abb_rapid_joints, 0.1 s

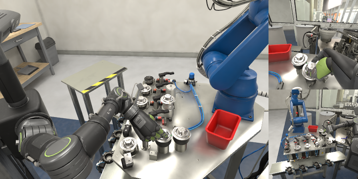R joints 154 66 32 128 -119 -97 162, 469 -298 271, 62 -10 -78, -16 -99 0, 18, tips 17 25 113, 19 69 113, 6 50 62, -12 48 56, -26 46 51. Torso joints 717. Camera 170 -698 808, 37 74 -56, 86 -50 -9
MoveAbsJ [153.6,65.6,32.2,128.3,-119.3,-97.4,162.5], vmax, fine, tool0;
g_MoveTo 17.9;
Set_thumb [17.0,25.4,113.4];
Set_index [19.0,68.7,113.1];
Set_middle [6.3,50.3,61.6];
Set_ring [-12.2,48.1,55.5];
Set_little [-25.7,45.8,51.2];
Set_torso [716.6];

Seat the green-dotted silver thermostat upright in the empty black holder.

g_MoveTo 24.0;
Set_thumb [17.0,20.0,113.3];
Set_index [17.9,77.8,113.1];
Set_middle [6.3,50.3,64.6];
Set_ring [-12.2,47.1,57.5];
Set_little [-25.7,44.8,53.2];
